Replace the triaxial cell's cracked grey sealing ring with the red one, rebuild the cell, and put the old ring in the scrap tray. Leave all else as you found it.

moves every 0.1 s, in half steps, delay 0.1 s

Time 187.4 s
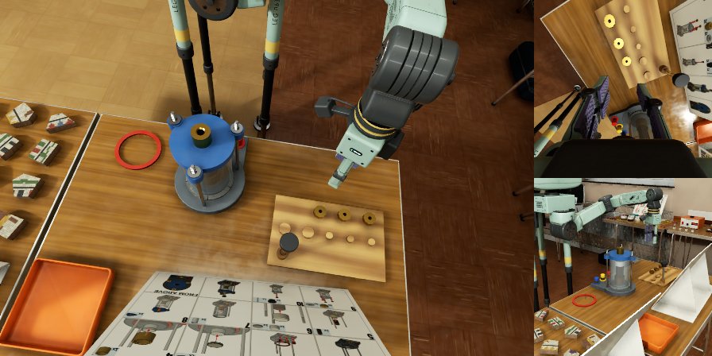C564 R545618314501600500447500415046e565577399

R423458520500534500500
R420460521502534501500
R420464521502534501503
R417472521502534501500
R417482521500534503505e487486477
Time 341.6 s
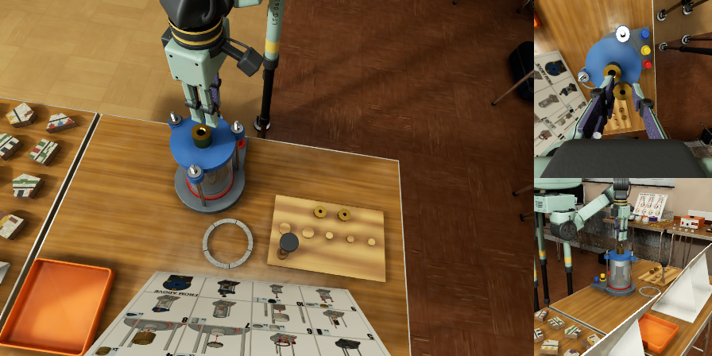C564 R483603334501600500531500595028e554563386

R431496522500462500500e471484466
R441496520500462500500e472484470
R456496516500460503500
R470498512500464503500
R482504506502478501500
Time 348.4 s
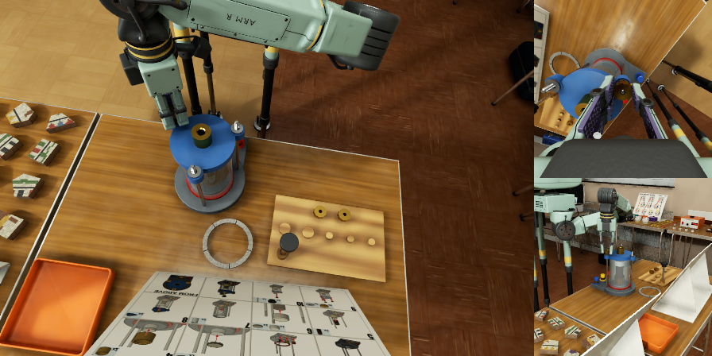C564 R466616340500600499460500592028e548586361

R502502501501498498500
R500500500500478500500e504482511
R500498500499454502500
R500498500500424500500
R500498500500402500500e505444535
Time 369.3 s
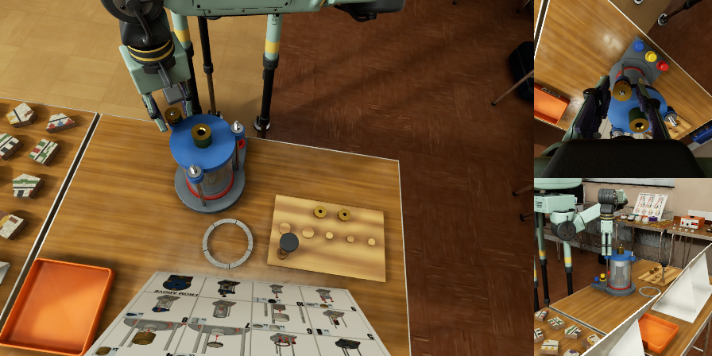C564 R466617340500600500588500547042e549568372

R499500502500390500500e497480513
R500500500500392500500e498488509
R500498500498412499500e498488509
R500498500500436500500
R500500500500464500500
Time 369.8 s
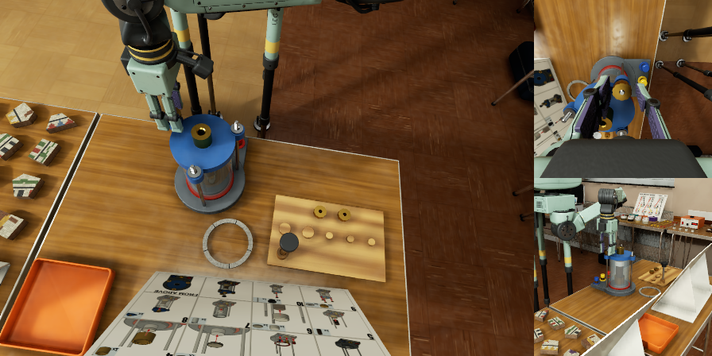C564 R466617340500600500505500600042e549565374

R500500500
hold
R500500500500500500478
R500500500
hold
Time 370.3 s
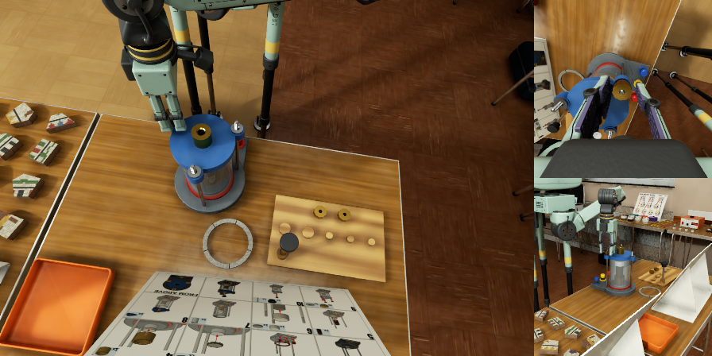C564 R466617340500600500489500599040e549563375

hold
hold
hold
hold
hold
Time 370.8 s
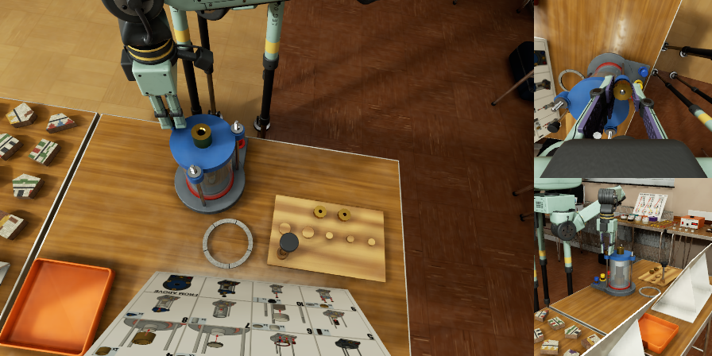C564 R466617340500600500489500599028e549563375

R499500502500522500490
R499500502500548500500
R500500500500578500500e506550467
R500500500500600500500
R499500502500612500500
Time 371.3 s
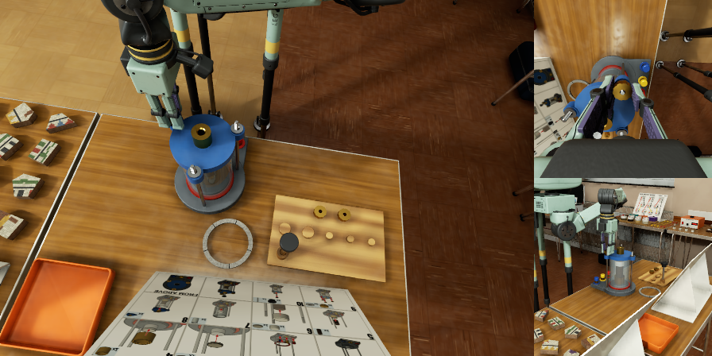C564 R466617340500600500519500598028e549568372

R499500502500614500500e500538474
R499500502500612500500e498522486
R499500502501610498500e499508494
R500500503501612498500e499496502
R500500503501610498500e501488506
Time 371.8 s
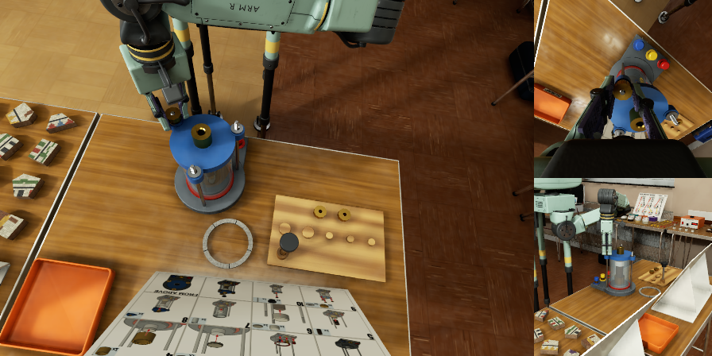C564 R466617340500600499593500536028e550578366

R500500503501612498500e498500499
R500500503501610498500e498500499
R499500504501614498500e499494502
R499500504501612498500e498500496
R499500504500614497500e497500498
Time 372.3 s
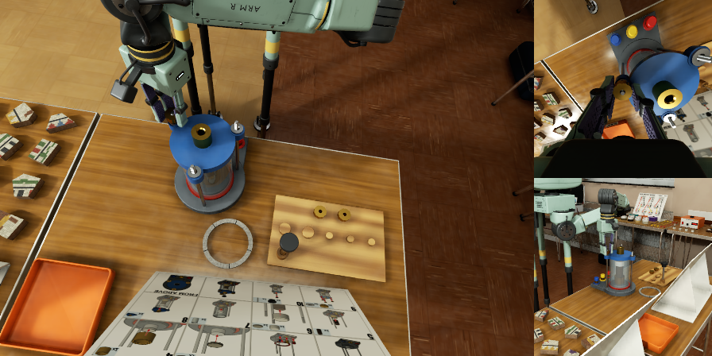C564 R466617340499600499587500450028e550577367

R501500506500610497500e499492502
R502500504501610498500e498500499
R502500504501612498500e500500500
R502500504501614498500e499494502
R500500503501606498500e499496502
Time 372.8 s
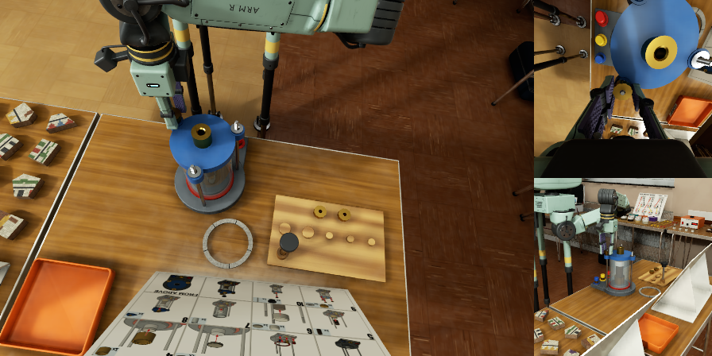C564 R465617340500600500493500400028e550578366

R502500504500590497500e501490506
R503500502500564497500e499492504
R503500502501536498500
hold
hold
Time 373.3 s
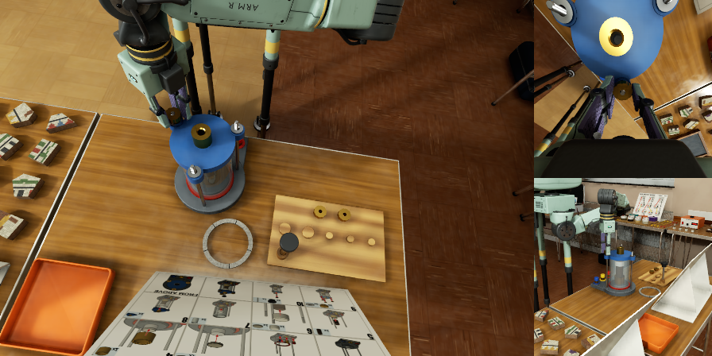C564 R465617340500600499431500427028e549577366

hold
R502500501500522500500
R502500501500544500500e501500498
R502500501501552498500e501488506
R502500501501550498500
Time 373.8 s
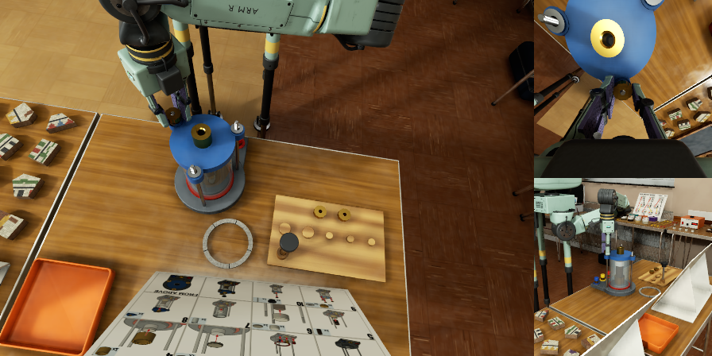C564 R465617340500600500420500440028e549578366

R502500501500534500500
hold
hold
hold
R502500501501520498500e501480511
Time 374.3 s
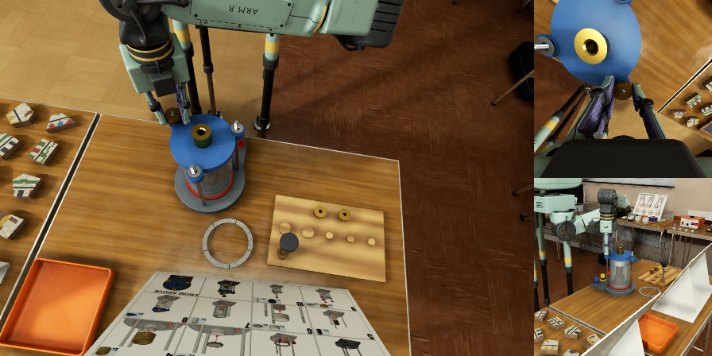C564 R465617340500600500408500460028e549579365

R502500501501542498500e501482508
R502500501500554500500
R502500501500552500500e499508494
R502500501501532498500
hold
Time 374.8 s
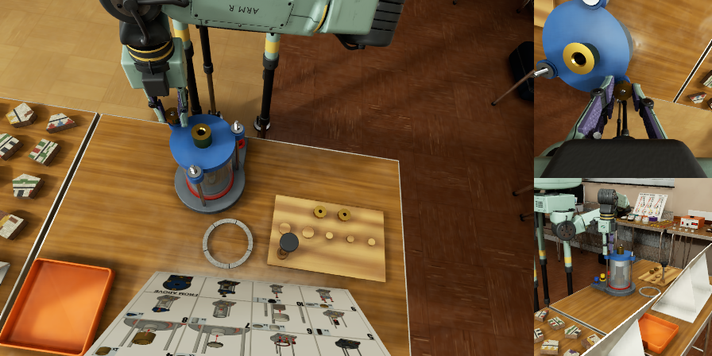C564 R465617340500600500400500493028e550578366

hold
R502500501500522500500e500496503
R503500500500544500500e501488508
R503500500500552500500
R502500501498550499500
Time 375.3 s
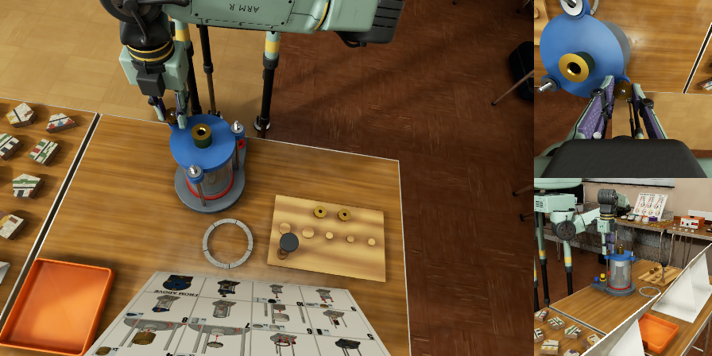C564 R465617340500600500401500513028e550577366

R502500501498532499500
R502500501501512498500
hold
hold
R502500501500522500500e502478514
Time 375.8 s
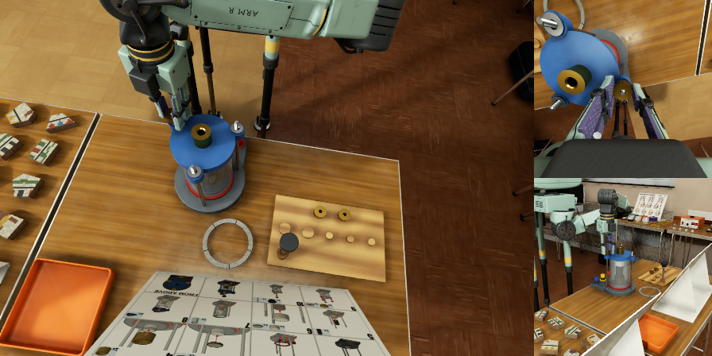C564 R465617340500600500407500537028e549580365

R502500501500544500500e501482511
R502500501500552500500
R502500501500550500500
R502500501500532500500
R500500500498512499500
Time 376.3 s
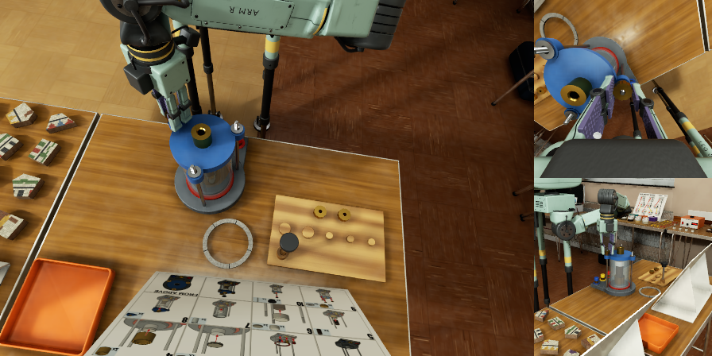C564 R466617340500600500422500562028e550580365

hold
hold
R502500501500500500515
hold
R500500500
